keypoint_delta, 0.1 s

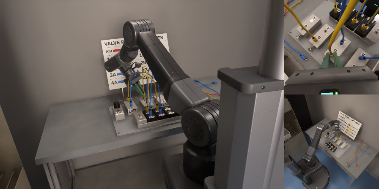R -32 443 1089, 48 84 -26, -48 0 -88, 13. Base. Camera 523, -3 38 92, 100 7 0

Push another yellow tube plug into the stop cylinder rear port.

R502504499494500489506500511 B500500500
